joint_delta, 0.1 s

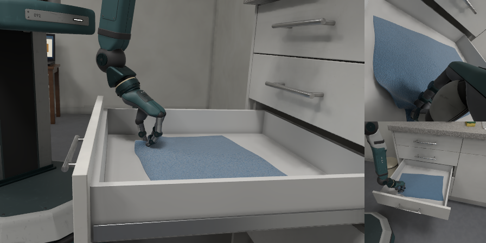R joints -8 65 124 -48 2, 473 74 487, 2 3 -100, 99 11 2, 1, tips 16 28 124, 20 43 123, 5 45 124. Torso joints 456. Camera 972 -556 738, -53 82 -23, 83 55 5

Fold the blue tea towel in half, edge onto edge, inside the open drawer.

R497481509509498499t500508499i500497499m500499499
